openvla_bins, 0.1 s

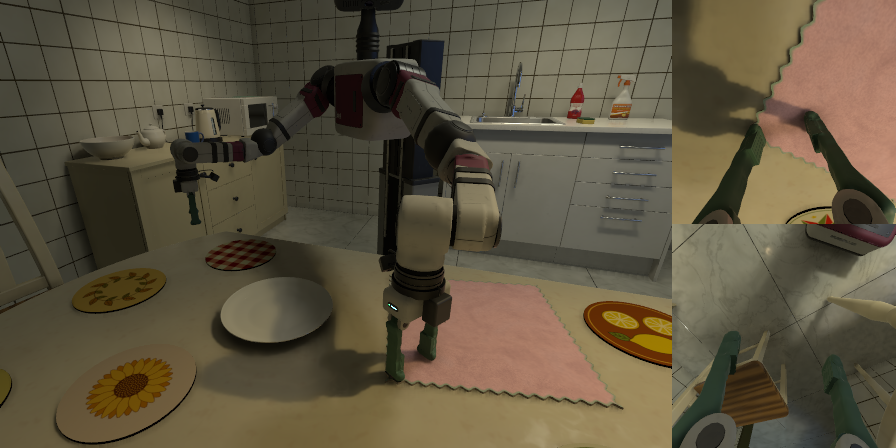R -459 -28 1150, 1 93 37, 40 33 -85, 100. L 110 193 516, 1 93 37, 81 -22 54, 50. Camera 1149, -1 -93 -37

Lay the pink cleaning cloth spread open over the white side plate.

128 128 128 128 128 128 255 128 128 128 128 128 128 128
